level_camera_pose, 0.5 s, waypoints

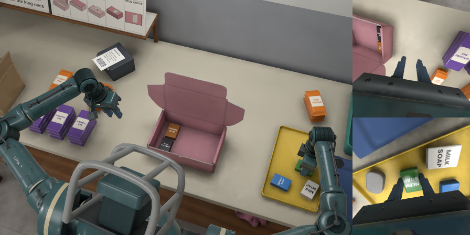R 420 1284 645, 1 100 0, -47 0 -88, 41. L -250 1155 799, 27 96 5, -91 24 32, 28. Base. Camera 1305, -2 83 56, 100 3 0
R605821411501600500453500412041 L437789450527596505409524532028 B500500500

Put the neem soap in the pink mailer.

R601810412501600500448500415037
